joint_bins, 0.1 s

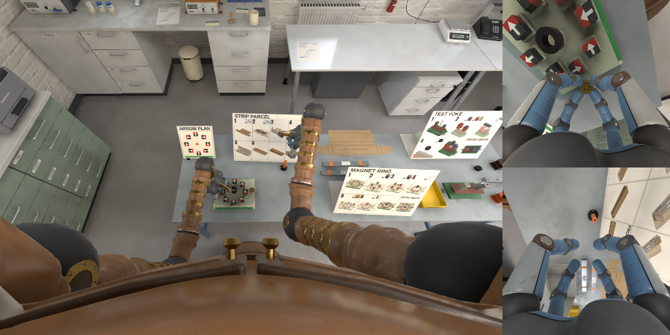R joints -41 18 51 96 -14 -106 32, 626 -237 236, 0 0 -100, 71 -71 0, 46, tips 0 -32 179, 32 0 179, 0 33 179, -32 0 179. L joints -3 -6 -3 93 0 -88 20, 487 195 66, 0 0 -100, -97 -24 1, 23, tips 0 21 178, 21 0 178, 0 -21 178, -21 1 179. Torso joints 742. Base. Head 0 63. Camera 98 0 1106, 45 0 -89, 0 -100 0

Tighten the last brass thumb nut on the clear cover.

128 128 128 128 128 128 128 59 128 128 128 128 128 128 128 128 128 128 128 128 127 128 129 128 128 127 106 10 128 128 128 128 128 128 128 128 128 128 128 128 128 128 128 128 128 128
